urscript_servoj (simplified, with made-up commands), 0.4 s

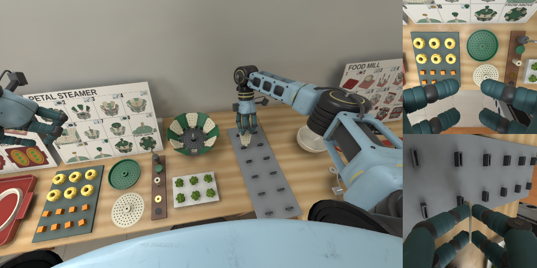R joints 70 32 -87 58 -86 107 25, 455 -251 98, -57 -3 -82, -82 -3 57, 0, tips 19 -6 131, 19 8 131, -19 8 131, -19 -7 131. L joints 100 82 -81 124 -78 105 -46, 368 322 322, 0 0 -100, 0 -100 0, 20, tips 19 18 109, 19 -18 109, -19 -18 109, -19 18 109. Torso joints 776. Base. Head -9 57. Camera 123 -10 643, 53 -8 -84, -15 -99 0
right: servoj([1.2283, 0.5505, -1.5106, 1.0125, -1.5089, 1.8651, 0.4419])
right: rq_move(255)
right: set_thumb([0.019, -0.006, 0.131])
right: set_index([0.019, 0.008, 0.131])
right: set_middle([-0.019, 0.008, 0.131])
right: set_ring([-0.019, -0.007, 0.131])
left: servoj([1.7515, 1.4322, -1.4209, 2.1653, -1.3618, 1.8274, -0.8088])
left: rq_move(210)
left: set_thumb([0.019, 0.018, 0.109])
left: set_index([0.019, -0.018, 0.109])
left: set_middle([-0.019, -0.018, 0.109])
left: set_ring([-0.019, 0.018, 0.109])
set_torso([0.776])
set_base([0.000, 0.000, 0.0000])
set_head([-0.1517, 0.9984])

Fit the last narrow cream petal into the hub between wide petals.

right: servoj([1.2759, 0.5872, -1.5163, 1.0760, -1.4715, 1.9016, 0.4755])
right: set_thumb([0.019, 0.000, 0.129])
right: set_index([0.019, -0.001, 0.127])
right: set_middle([-0.019, 0.000, 0.128])
right: set_ring([-0.019, 0.000, 0.128])
left: servoj([1.7533, 1.4318, -1.4194, 2.1646, -1.3599, 1.8298, -0.8086])
left: set_ring([-0.019, 0.018, 0.110])
set_torso([0.775])
set_base([0.000, 0.000, 0.0001])
set_head([-0.1503, 0.9979])
